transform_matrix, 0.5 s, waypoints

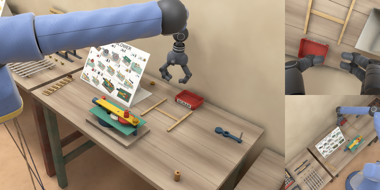R 924 -236 119, -1 0 -100, -38 92 0, 43, tips 0 -33 158, 15 32 160, -15 31 160. Base. Camera -59 -1086 889, 55 62 -56, 76 -65 4
matrix: -0.924 -0.383 -0.011 0.924 -0.383 0.924 -0.001 -0.236 0.010 0.004 -1.000 0.119; gripper: 0.043; thumb: 0.000 -0.033 0.158; index: 0.015 0.032 0.160; middle: -0.015 0.031 0.160
base: 0.000 0.000 0.000

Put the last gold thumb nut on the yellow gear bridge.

matrix: -0.993 -0.115 -0.002 0.942 -0.115 0.993 0.036 -0.068 -0.002 0.036 -0.999 0.057; middle: -0.015 0.032 0.160
